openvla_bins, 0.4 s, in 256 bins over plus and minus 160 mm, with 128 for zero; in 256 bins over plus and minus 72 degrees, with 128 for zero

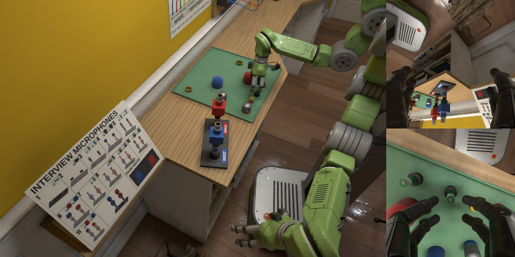R 302 -207 1343, 0 65 76, -11 75 -65, 38, tips 19 -26 146, 18 27 146, -18 28 147, -18 -27 147. L 190 275 773, -18 21 96, -94 26 -23, 126, tips 18 74 147, 18 -74 147, -18 -74 147, -18 74 147. Base. Camera 946, 0 -65 -76

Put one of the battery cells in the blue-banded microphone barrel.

128 133 133 128 128 128 52 128 128 128 128 126 127 128 125 127 128 131 127 128 128 128 128 128 128 255 128 128 128 128 128 128 128 128 128 128 128 128 128 128 128
